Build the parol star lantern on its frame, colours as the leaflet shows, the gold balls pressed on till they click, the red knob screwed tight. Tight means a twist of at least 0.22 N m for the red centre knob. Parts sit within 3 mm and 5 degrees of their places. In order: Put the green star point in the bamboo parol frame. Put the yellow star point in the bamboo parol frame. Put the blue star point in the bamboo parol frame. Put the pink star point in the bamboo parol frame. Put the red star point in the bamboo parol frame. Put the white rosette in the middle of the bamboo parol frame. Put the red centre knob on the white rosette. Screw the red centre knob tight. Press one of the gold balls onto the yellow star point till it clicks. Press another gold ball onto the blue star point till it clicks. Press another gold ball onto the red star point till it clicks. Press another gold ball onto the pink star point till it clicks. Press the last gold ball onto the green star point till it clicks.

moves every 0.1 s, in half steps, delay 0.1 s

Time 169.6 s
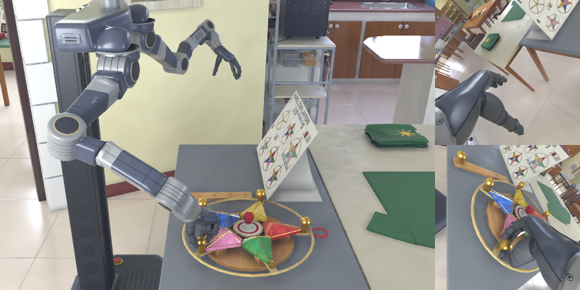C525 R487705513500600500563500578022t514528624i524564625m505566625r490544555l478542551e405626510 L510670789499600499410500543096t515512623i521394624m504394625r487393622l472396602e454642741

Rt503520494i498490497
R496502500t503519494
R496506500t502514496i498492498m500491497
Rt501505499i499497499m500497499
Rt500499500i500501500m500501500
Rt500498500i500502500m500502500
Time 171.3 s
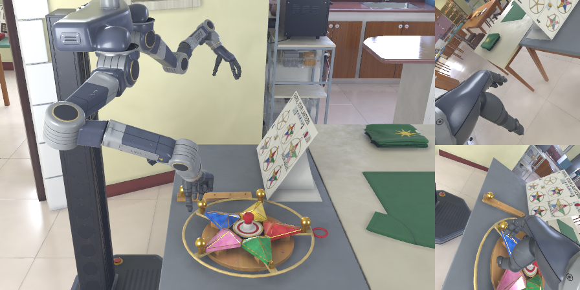C525 R481692546500600499523501597051t515514624i523580626m506580625r490541563l478539558e407617508 L510670789499600499410500543096t515512623i521394624m504394625r487393622l472396602e454642741

R475500614502450499500e573510489
R477500614500450500500l500500501e588514494
R479500613500452500500r500499501e604518503
R479502613502452499500e616524514
R477510607502456499500e616530524
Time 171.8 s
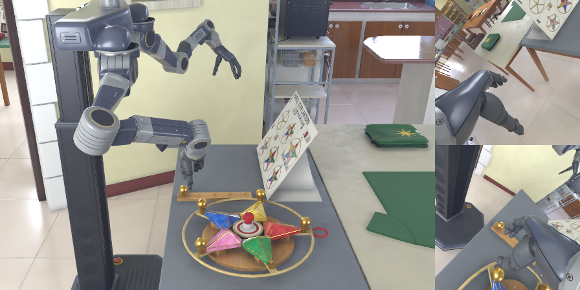C525 R476692577500600499476501597051t515514624i523580626m506580625r490541565l479539560e429620506 L510670789499600500410500543096t515512623i521394624m504394625r487393622l472396602e454641741

R477516597502462499500
R481522567500474500500
R486524537500486500500
R493514515
R497504503
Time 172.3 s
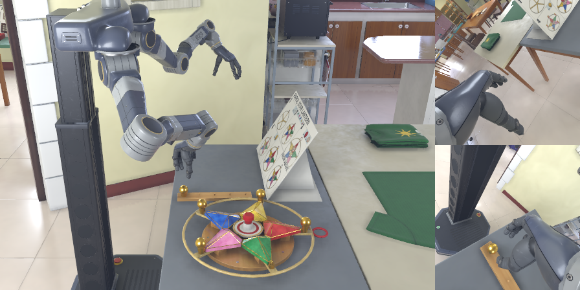C525 R471697599500600499448501585051t515514624i523580626m506580625r490540566l478539560e453628513 L510670790499600499410500543096t515512623i521394624m504394625r487393622l472396602e454642741

hold
hold
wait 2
R499500498
hold
R499500498
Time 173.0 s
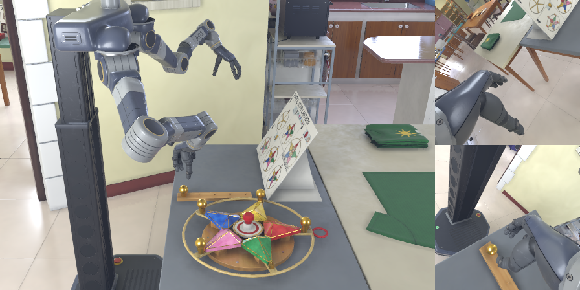C525 R471698600500600500448500585051t515514624i523580626m506580625r490540566l478539560e453629514 L510670789499600499410500543096t515512623i521394624m504394625r487393622l472396602e454642741

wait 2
R498520494
R496544491
R495558491
R494558496e497522510
R497544497e501516508
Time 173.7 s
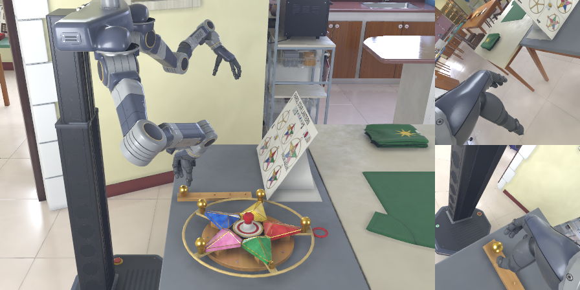C525 R471706599500600500448500585051t515514624i523580626m506580625r490540566l478539560e451632515 L510670790499600499410500543096t515512623i521394624m504394625r487393622l472396602e454642741

R497528497e500512506
R497516499
R497510499t500504500i500496500m500496500
Rt500512500i500488500m500488500
R497502499t500512500i500488500m500488500
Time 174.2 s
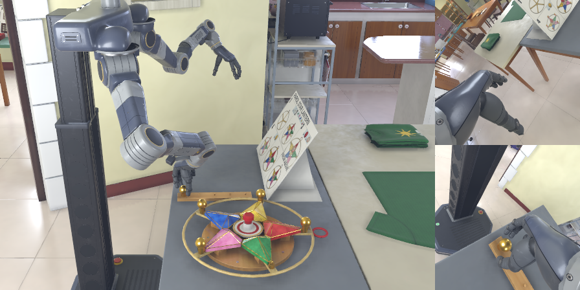C525 R470714599500600500448500585049t515515624i523579626m506579625r490540566l478539560e451635516 L510670789499600499410500543096t515512623i521394624m504394625r487393622l472396602e454641741

Rt500511500i500489500m500489500
Rt500502500
Rt500498500i500499500m500499500
Rt501516495i499493497m500492496r500501499l501500498
Rt503532488i498486495m500486493r500500497
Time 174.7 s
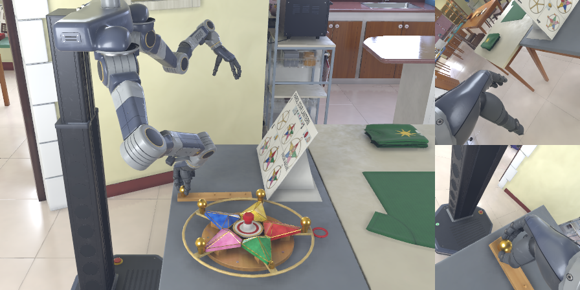C525 R470714599500600500448500585027t515524625i524565626m506566626r490540566l478539560e451636516 L510670790499600499410500543096t515512623i521394624m504394625r487393622l472396602e454641741

R499498498t505539483i498482493m499482491l501500497
R497486499m499482491r500500497
R497470499t504538483i497481493m499479491r500500497l500500497
R499456498t503533486i497484495m500480492r500500497
R499450498t502525491i497490497m500485494r500500497l500500498
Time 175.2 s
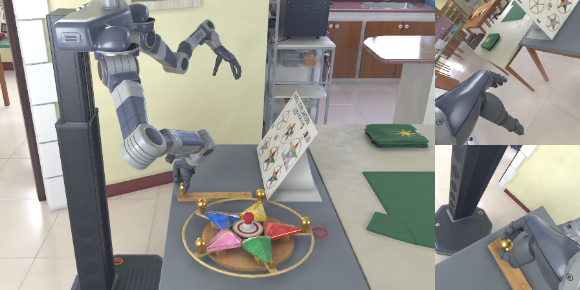C525 R470711599500600500448500585019t516530623i525562624m505566625r491540562l479539556e451634515 L510670789499600499410500543096t515512623i521394624m504394625r487393622l472396602e454641741

R497458499t501520493i498493498m501487495r500500497l500501498
R497472499t500513496i499497499m501490496l500501498
R497486499t499511497i499498499m501491497r499501498l500501498
Rt499509497i499498499m500492497l500501498
R497500499t499509498i499498500m500491497
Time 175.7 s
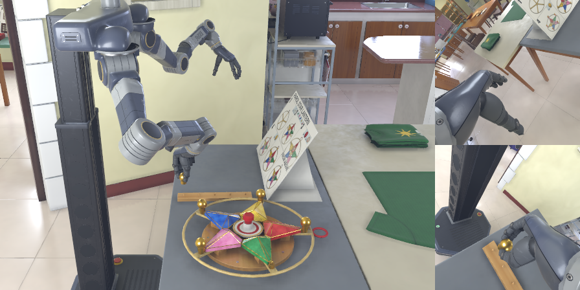C525 R470702599500600500448500585021t516529624i524562625m506567626r490540558l479540553e451630514 L510670789499600499410500543096t515512623i521394624m504394625r487393622l472396602e454641741

Rt500511497i499497499m500490496r500501499l500501499
Rt501516495i499494498m500488495
Rt501517495r500502499
R503490492500502500500t501518495
R511476479500508500500t501520494i498493498m500488495e489478487
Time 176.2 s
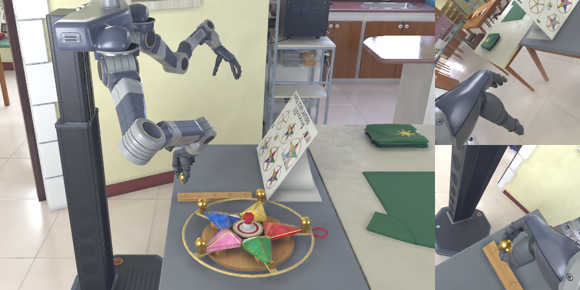C525 R470702599500600500448500585022t515528624i524562625m506566625r490542556l478542551e451630514 L510670789499600499410500543096t515512623i521394624m504394625r487393622l472396602e454641741

R525460458502516499500
R542446437502526499500
R553450420500536500500t502520494i498492498m500487495
R559468407500544500500t502523492i498490497m500486494e438472478
R562484399500548500500t502525491i498489496m500485494e441482486
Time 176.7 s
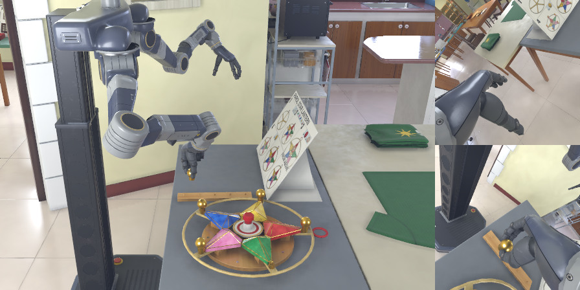C525 R479691586500600500466500594021t515528624i524563625m506566625r490543556l478542551e440622508 L510670789499600499410500543096t515512623i521394624m504394625r487393622l472396602e454641741

R564492399500548500500t502526490e450490493
R564496399498548501500t502522493i498491497m500486494e463494497
R564498399498550501500t502523492e474498499
R563498401500550500500t502519494i499493498m500487495e482500498
R564502399499550498500t501516495i499494498m500489495r500501499e491502499
